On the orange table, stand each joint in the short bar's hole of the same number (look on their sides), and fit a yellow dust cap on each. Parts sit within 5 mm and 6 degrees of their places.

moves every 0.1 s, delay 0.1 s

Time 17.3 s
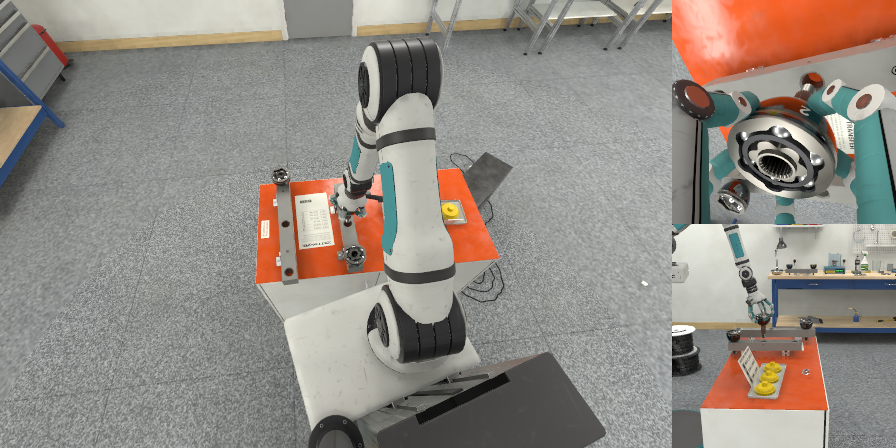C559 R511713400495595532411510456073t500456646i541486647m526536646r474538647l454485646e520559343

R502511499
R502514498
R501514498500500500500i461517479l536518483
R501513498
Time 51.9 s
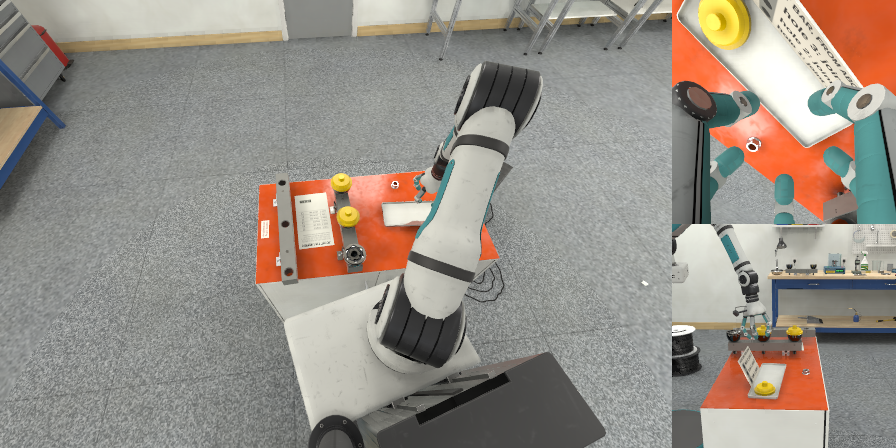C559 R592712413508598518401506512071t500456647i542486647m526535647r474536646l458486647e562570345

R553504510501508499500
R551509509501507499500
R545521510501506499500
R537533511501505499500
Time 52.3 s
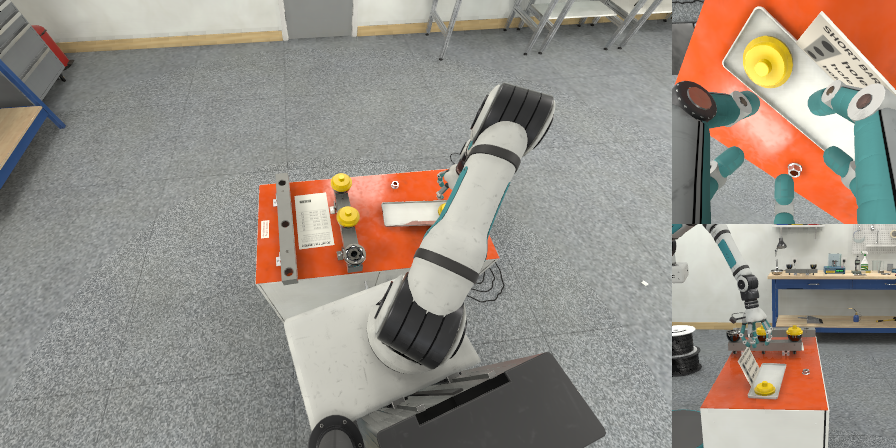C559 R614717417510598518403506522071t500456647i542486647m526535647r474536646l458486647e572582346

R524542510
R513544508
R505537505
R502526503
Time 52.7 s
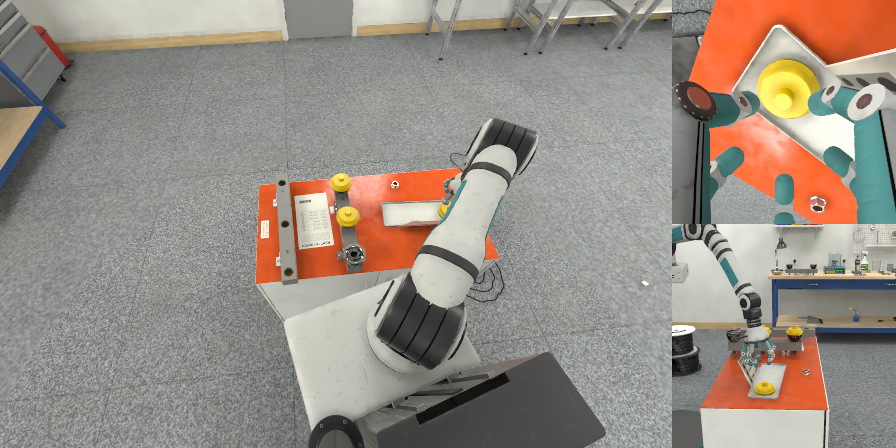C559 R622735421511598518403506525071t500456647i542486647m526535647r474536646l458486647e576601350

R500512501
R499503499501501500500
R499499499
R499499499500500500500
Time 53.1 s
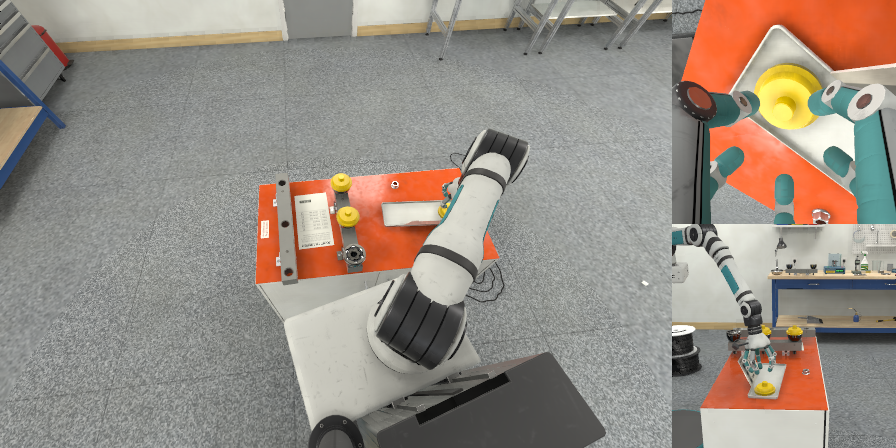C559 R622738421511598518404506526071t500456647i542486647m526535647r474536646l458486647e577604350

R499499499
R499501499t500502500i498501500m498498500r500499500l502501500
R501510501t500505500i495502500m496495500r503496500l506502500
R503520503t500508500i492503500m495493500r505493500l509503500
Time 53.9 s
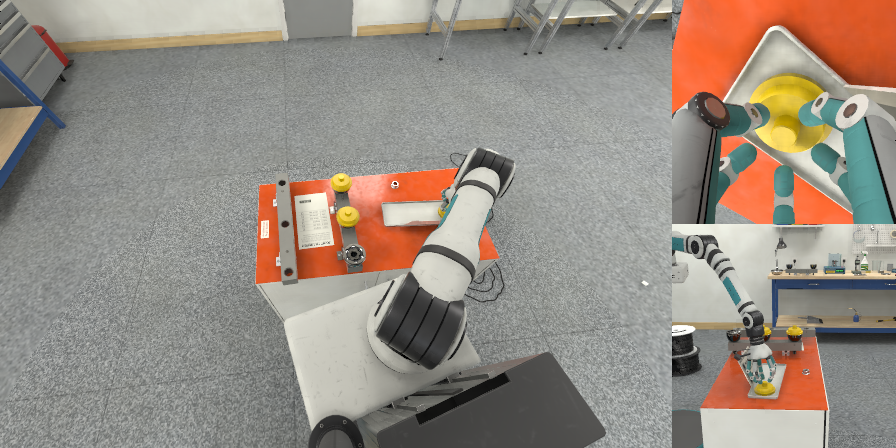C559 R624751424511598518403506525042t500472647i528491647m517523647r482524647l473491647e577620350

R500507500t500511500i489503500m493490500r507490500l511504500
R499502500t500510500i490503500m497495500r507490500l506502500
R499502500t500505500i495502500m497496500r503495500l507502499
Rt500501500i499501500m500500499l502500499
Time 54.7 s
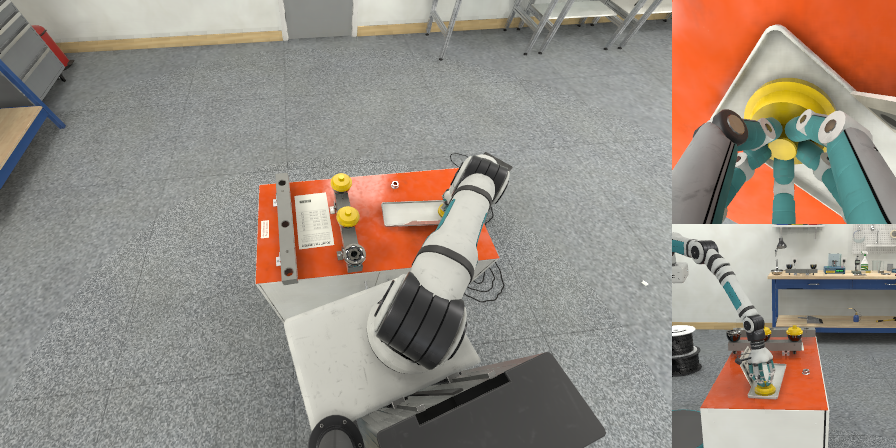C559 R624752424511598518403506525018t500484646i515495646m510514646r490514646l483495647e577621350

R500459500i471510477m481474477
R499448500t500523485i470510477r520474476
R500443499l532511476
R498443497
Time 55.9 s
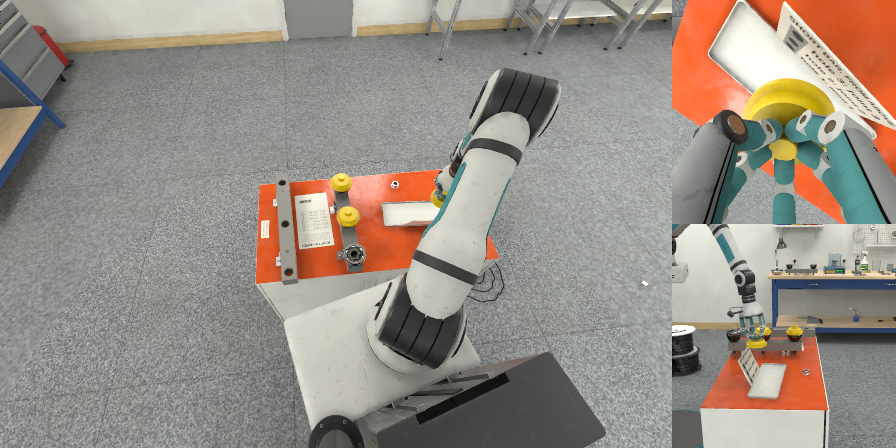C559 R596710408509598518401506515017t500484646i515495646m510513646r490514646l484495646e563567342

R451499469499494500500
R451499470499493501500
R451499471499492501500
R451499471499492501500
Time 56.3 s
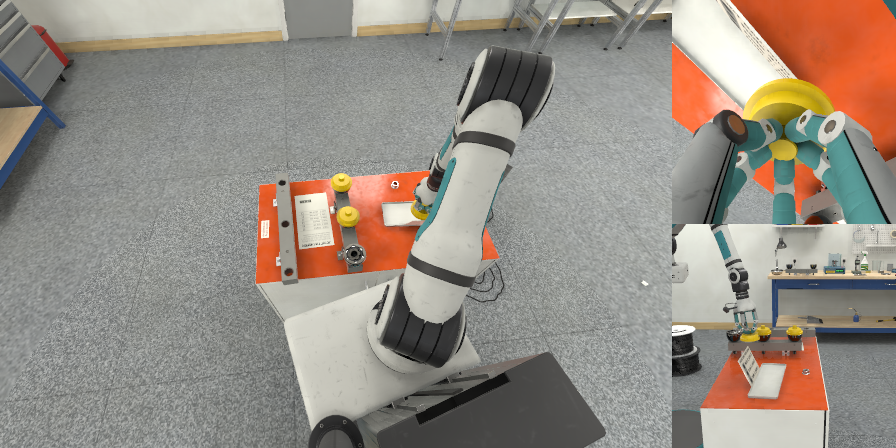C559 R575710396507598518400506505017t500484646i515495646m510513646r490514646l484495646e554559340

R452499470499492501500m479475477l531510476
R454499469499491500500
R454500469499490500500
R453500469499489501500
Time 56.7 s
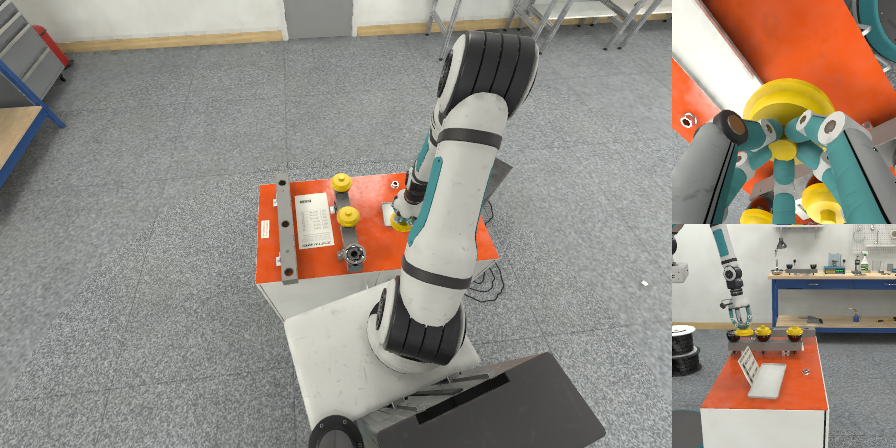C559 R555710383505598518401506492017t500484646i515495646m510513646r490514646l483495646e544553338

R452500470500488501500
R452499470500487501500
R452499469499487500500
R452500468499486500500
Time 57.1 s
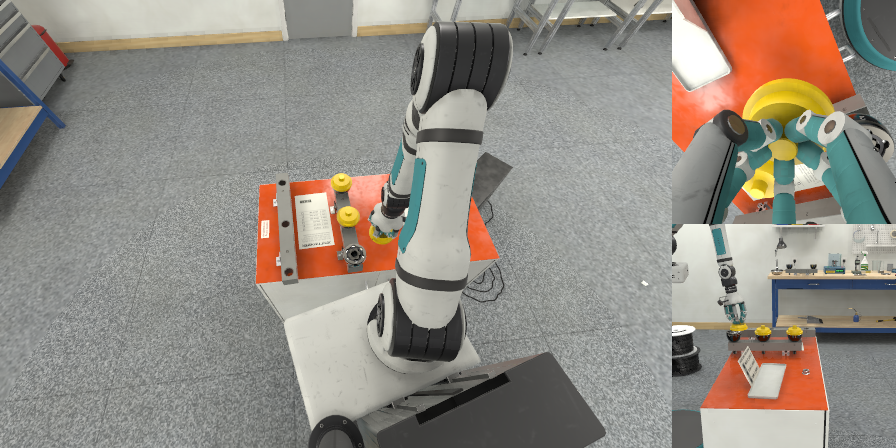C559 R535710371501598518404505473017t500484646i515495646m510513646r490514646l483495646e533550335

R453504470499485500500
R457509473499486500500
R471515482499490500500
R487518492500495501500
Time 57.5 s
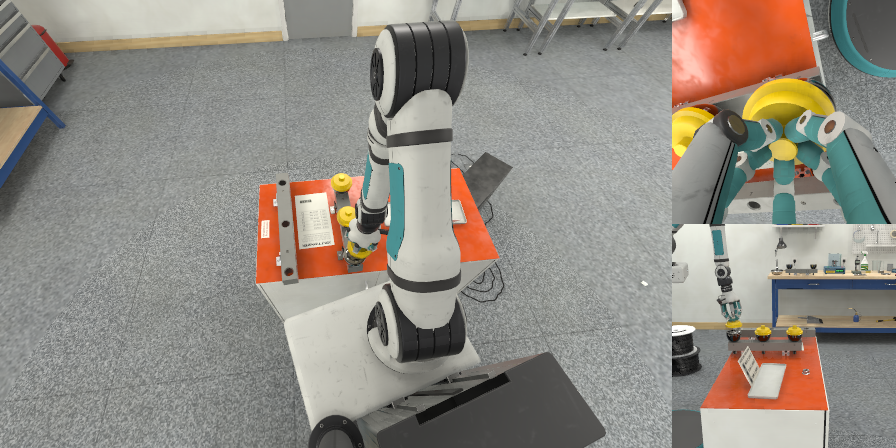C559 R518714361498599516411506455017t500484646i515495646m510513646r490515646l483495646e521551337

R497512498500498501500
hold
R501499499
hold
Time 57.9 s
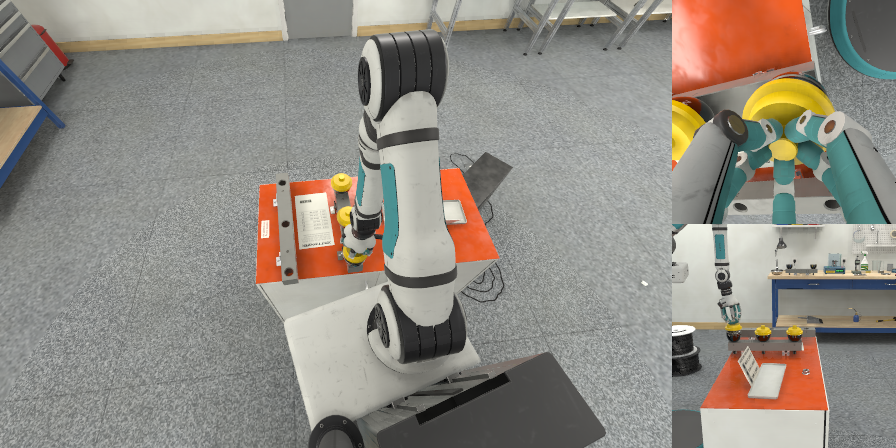C559 R517717360497599516411505454017t500484646i515495646m510513646r490515646l483495646e520554339

R501500500
R500504500
R500507499
R500510499t500523484i471510477m479476477
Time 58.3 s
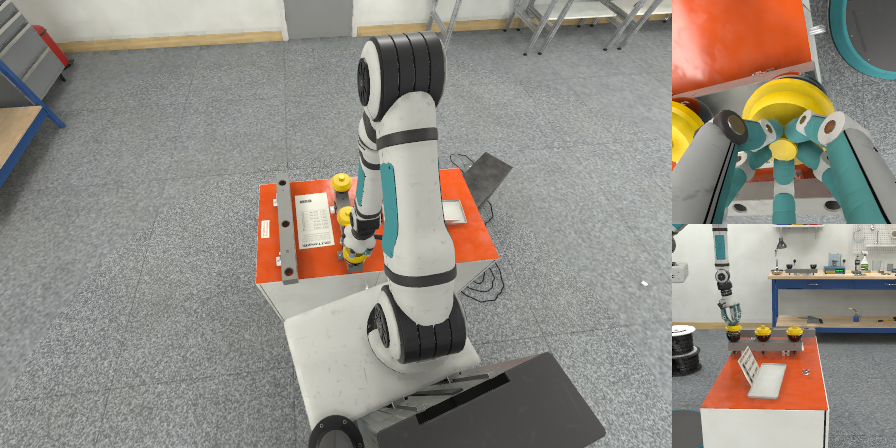C559 R516719360497599516411505454017t500484646i515495646m510513646r490515646l483495646e519556341

R500511499
R501511499
R501510500i470510477m478475476r521472474l532511475
R501508499t500524484i470510476m477474475r522472473
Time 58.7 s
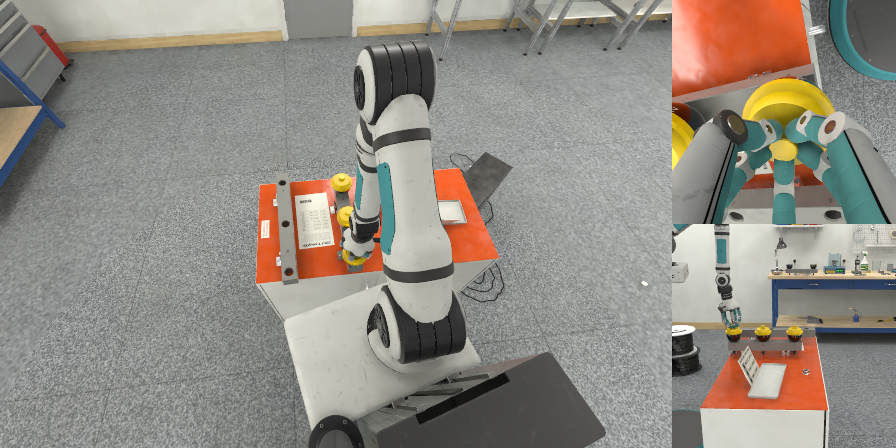C559 R516724360497599516411505454017t500485646i515495645m510513645r489514646l484495646e519560344

R500507499i469510475m480472475r521472474l534511473
R500508499t500524483i468510474m479472474r521471473
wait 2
R500506499t500513493i482506489m488485489r512484489l520506488
R500504499t500501500i500501500m500500501r501500500l501500500
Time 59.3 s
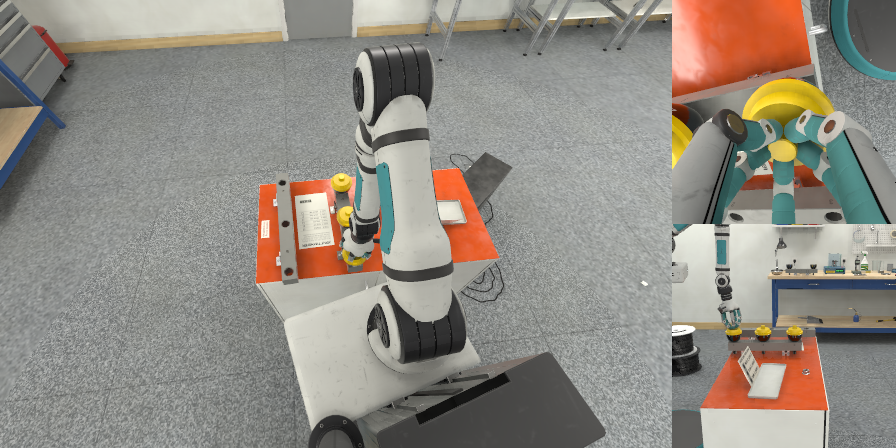C559 R516724361497599517411505454017t500484646i514495645m510513645r489514646l483494646e518561345

R501502499t500499500i501500500r500501500l500501500
R501500499m500501500l500501500
R501499499t500500499r500500499l500500499
R500496499t500500499i500500499m501501499r500500499l500500499
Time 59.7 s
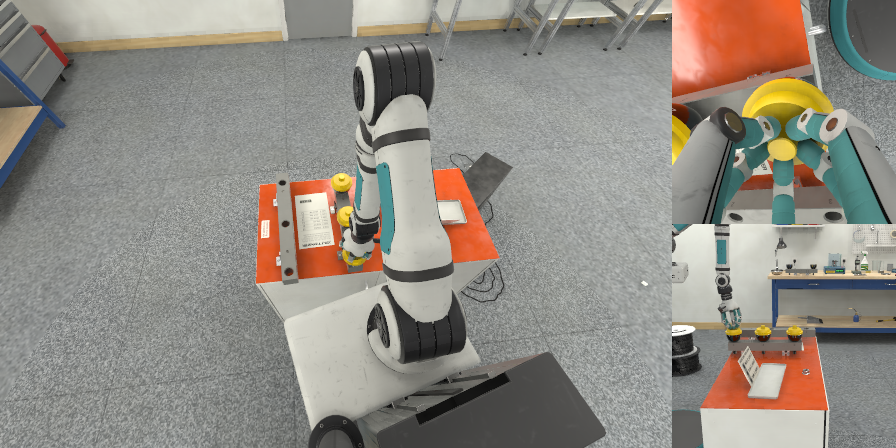C559 R516723360497599516411505454022t500482646i516494646m511514646r488516647l481494647e519560344

R500489499t500496500i504499500m503504500r498503500l496499499
R501481499t500490500i510497500m506509500r495507500l492498499
R501470497t500488500i513496501m507511501r494510500l489497500
R501462495t500488500i513496501m507511501r493510500l489496500
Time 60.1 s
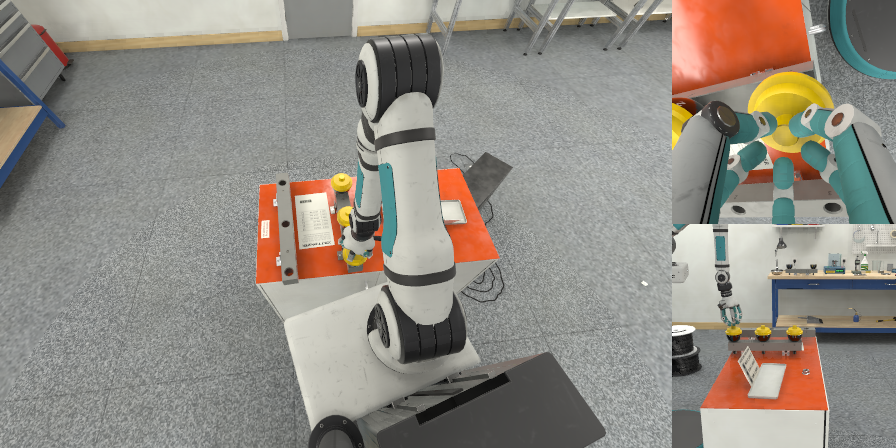C559 R516715359497599516411505454038t500473646i524492646m516522646r484522646l474492646e520553337

R501460493t500489501i512497501m507510501r493510501l489496501
R502463493t500490500i511497500m507509500r493509500l490496500
R502472495t500489500i511497500m507509500r493509500l489497500
R502481497t500489500i511496500m507509500r493509500l489497500
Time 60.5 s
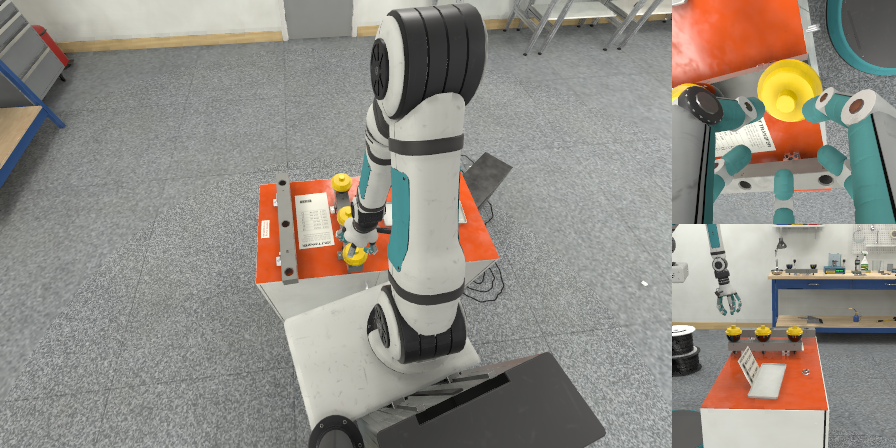C559 R516700357497599517411505454066t500459646i538488646m524533647r476533646l462487646e522540322

R501490499t500491500i509497500m505507500r495507500l491497500
hold
R501500500500500500500
hold
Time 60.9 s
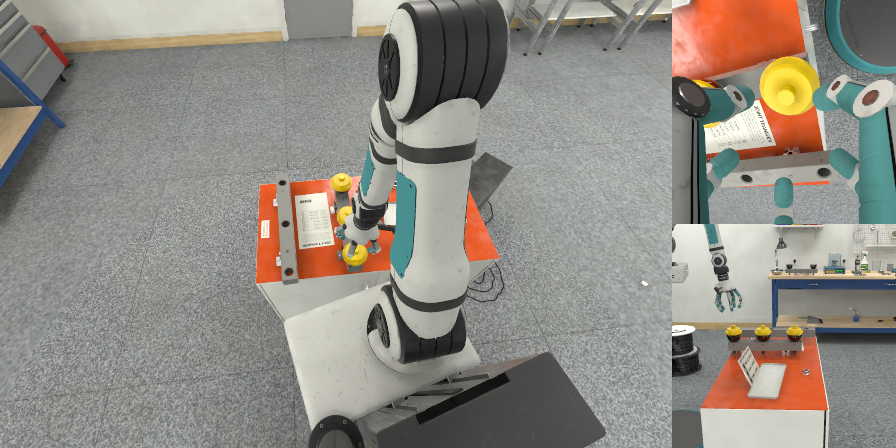C559 R516698357497599516411505454083t500450646i547485646m529540647r471540647l453485646e523538319

hold
hold
hold
hold
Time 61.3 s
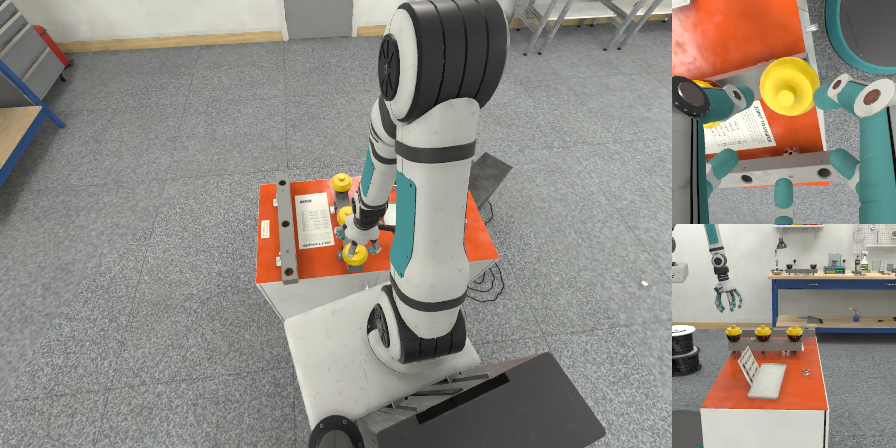C559 R517698357497599516411505454083t500450646i547485646m529540647r471540646l453485646e523539319

hold
hold
hold
hold
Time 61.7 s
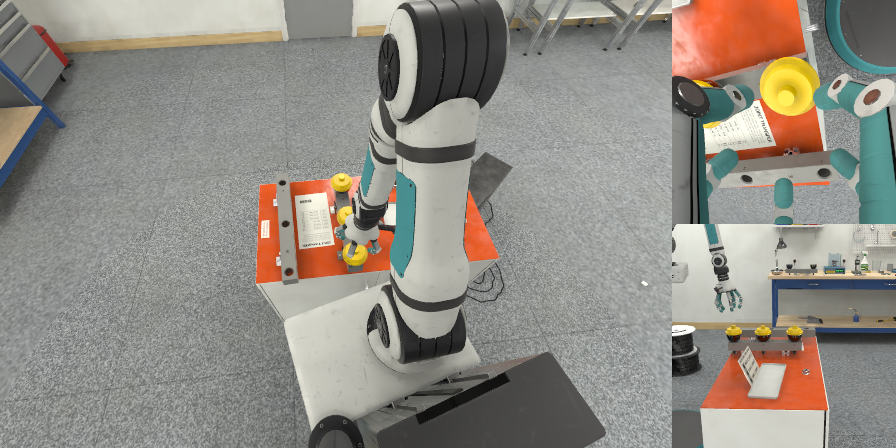C559 R517698357497599516411505454083t500450646i547485646m529540647r471540646l453485646e523539319

done
